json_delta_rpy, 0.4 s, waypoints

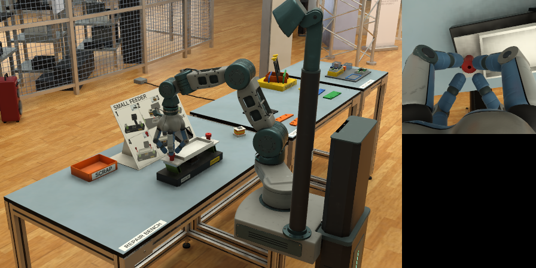R 562 -56 141, 0 0 -100, -87 -50 0, 28, tips 0 -26 154, 21 0 153, 0 21 153, -21 0 153. Base. Camera -512 1510 995, 47 -79 -38, -86 -51 0

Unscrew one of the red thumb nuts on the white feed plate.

{"arm": {"position": {"x": -0.6, "y": 0.1, "z": -8.0}, "rotation": {"roll": 0.0, "pitch": 0.0, "yaw": -3.6}, "grip": 0.27, "thumb": {"thumb_x": 0.0, "thumb_y": -4.9, "thumb_z": 2.6}, "index": {"index_x": 12.0, "index_y": 0.0, "index_z": 5.2}, "middle": {"middle_x": 0.0, "middle_y": 11.1, "middle_z": 4.8}, "ring": {"ring_x": -10.1, "ring_y": 0.0, "ring_z": 4.3}}, "base": {"forward": 0.1, "left": 0.0, "turn_left": 0.0}}
